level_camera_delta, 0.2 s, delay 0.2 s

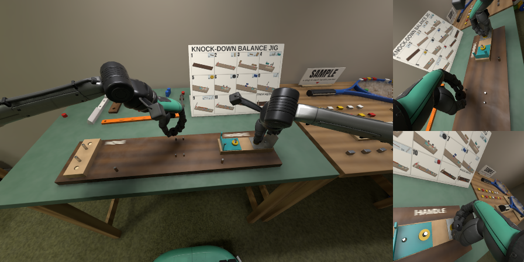R 217 362 325, 0 100 1, 56 -1 83, 21, tips 15 29 124, 23 64 124, 6 66 124, -10 42 56, -22 42 51. L -70 328 322, -1 100 0, -71 -1 -71, 23, tips 16 -27 125, 24 -64 125, 7 -66 126, -10 -41 61, -21 -40 56. Base. Head -5 38. Camera 435, 1 72 70, 100 -1 0

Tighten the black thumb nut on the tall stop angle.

R500499500500509500485t501515496i499495499m500492497r500500500l501499500 L500500500500500500485t500496499i500501500m500503499r500500499l500500500 B500500500
